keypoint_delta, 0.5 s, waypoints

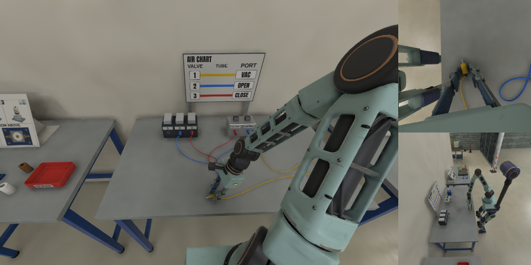R 67 661 315, -33 94 -9, -26 0 96, 28. Base. Head -2 43. Camera 686, 0 68 73, 100 0 0

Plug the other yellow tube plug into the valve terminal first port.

R500500500493500527507500473 B500500500 E500501
